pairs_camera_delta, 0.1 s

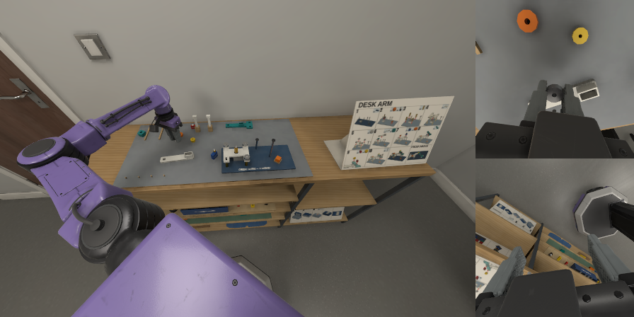R 468 177 259, 0 62 78, -64 60 -48, 94. L -292 -96 746, 0 61 79, 91 32 -25, 24. Base. Head 34 52. Camera 614, 0 -62 -78

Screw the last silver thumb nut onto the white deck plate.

R: position x=+0 y=+0 z=+0 rotation rx=+0.1 ry=+0.0 rz=+0.0 | L: position x=+65 y=+17 z=-26 rotation rx=-0.5 ry=-11.6 rz=-15.4 grip=-23 | base forward=+0 left=+0 turn_left=+0.0
